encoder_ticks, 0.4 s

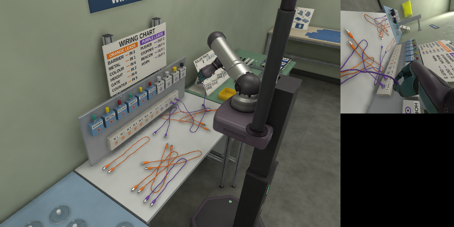R joints 35 73 -38 66 -98 -99 -7, 498 -335 234, 57 13 -81, -1 99 15, 0, tips 14 40 124, 15 64 126, 6 45 63, -10 43 56, -22 42 51. Torso joints 931. Base. Camera -253 1022 1055, 49 -66 -58, -80 -59 0
2446,2883,1616,2801,935,920,1964,0,14,40,124,15,64,126,6,45,63,-10,43,56,-22,42,51,931,0,0,2048

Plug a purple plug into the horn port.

2461,2893,1632,2711,1001,974,2101,0,16,68,111,21,34,113,6,45,63,-10,43,56,-22,42,51,931,0,0,2048
